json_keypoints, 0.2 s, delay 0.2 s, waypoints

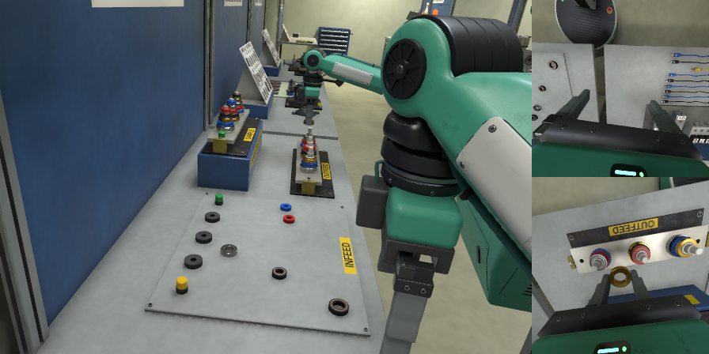R 533 -677 164, -1 1 -100, -16 99 1, 38. L 320 387 293, 0 -1 -100, 0 100 -1, 110. Camera 380 703 537, 19 -90 -40, -97 -24 7
{"right": {"points": [534.0, -678.5, 284.4, 537.8, -705.7, 164.0, 528.5, -648.7, 164.7]}, "left": {"points": [319.5, 387.4, 413.1, 319.5, 451.7, 292.8, 319.6, 321.7, 293.5]}}

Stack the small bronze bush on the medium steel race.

{"right": {"points": [530.8, -731.5, 269.0, 532.4, -741.9, 149.0, 529.3, -722.2, 149.0]}, "left": {"points": [319.7, 386.6, 413.4, 319.6, 451.8, 293.5, 319.7, 321.8, 293.3]}}
